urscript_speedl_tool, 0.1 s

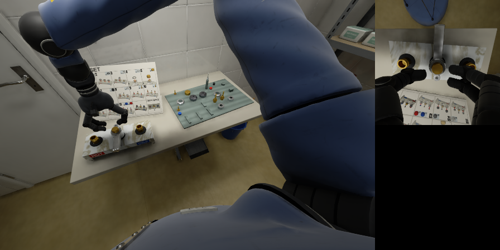R -342 449 374, 0 100 -3, -95 -1 -33, 44, tips 0 -34 158, 15 32 161, -15 33 160. Base. Camera 593, 0 77 64, 100 0 0

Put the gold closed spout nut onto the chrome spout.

speedl(in_tool([0.000, 0.000, 0.000, 0.00, 0.00, 0.00]), a=5)
rq_move(181)
set_thumb([0.000, 0.000, 0.000])
set_index([0.000, 0.000, 0.000])
set_middle([0.000, 0.000, 0.000])
set_base([0.000, 0.000, 0.00])
